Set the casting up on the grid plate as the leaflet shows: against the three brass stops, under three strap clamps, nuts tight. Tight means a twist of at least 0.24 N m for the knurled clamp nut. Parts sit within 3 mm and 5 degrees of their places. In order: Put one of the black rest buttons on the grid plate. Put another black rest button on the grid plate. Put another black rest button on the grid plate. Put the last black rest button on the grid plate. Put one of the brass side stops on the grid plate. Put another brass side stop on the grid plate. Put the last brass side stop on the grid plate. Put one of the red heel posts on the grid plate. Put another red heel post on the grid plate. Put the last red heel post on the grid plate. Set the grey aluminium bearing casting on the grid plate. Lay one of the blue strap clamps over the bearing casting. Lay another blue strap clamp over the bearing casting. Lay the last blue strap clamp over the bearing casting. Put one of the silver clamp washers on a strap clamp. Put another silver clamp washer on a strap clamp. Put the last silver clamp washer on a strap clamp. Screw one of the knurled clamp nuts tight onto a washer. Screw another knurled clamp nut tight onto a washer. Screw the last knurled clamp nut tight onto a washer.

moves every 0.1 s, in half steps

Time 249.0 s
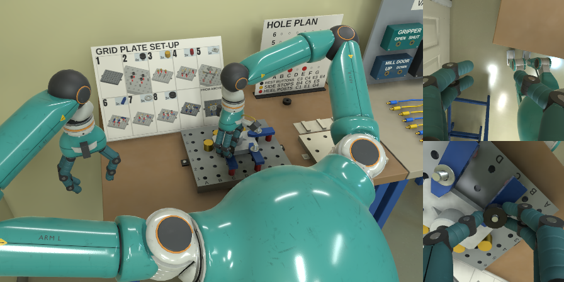C541 R513677445500600500445500417023t500480645i512519646m488520646e582607472 L434653389500600501591500541054t500536645i512466646m488465646e406617324

Rt500528486i500479492m500478491
hold
Rt500522490i500484494m500483494
Rt500508498i500494499m500494499
Rt500499500i500501500m500501500
R500498500500496500500t500498500i500502500m500502500
R500500500500486500500t500497500i500503500m500503500
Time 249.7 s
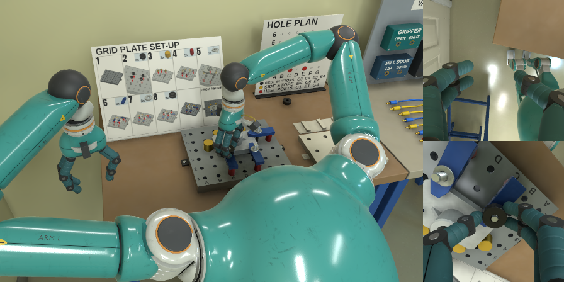C541 R513677444500600500446500416027t500477645i512521646m488522646e582607472 L434653389500600501591500541054t500536645i512466646m488465646e406617324

R500500500500460500500i500503500m500503500
R500500500500440500500
R500500500500458500500t500499500i500502500m500501500
R500500500500484500500t500499500
Rt500498500i500501500m500501500
